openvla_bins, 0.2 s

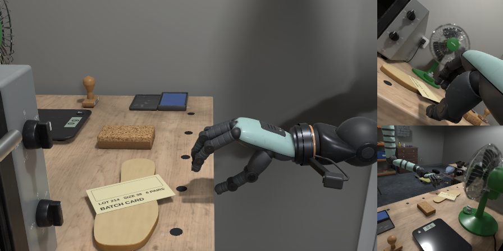R 32 74 672, -75 60 28, -66 -71 -26, 40, tips 15 15 125, 22 70 126, 5 70 125, -13 70 121, -33 70 110. Base. Camera 1253, -1 -93 -38

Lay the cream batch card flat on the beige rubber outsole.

141 107 119 128 128 128 120 128 128 127 129 134 128 128 134 128 127 133 128 127 134 128 128 128 128
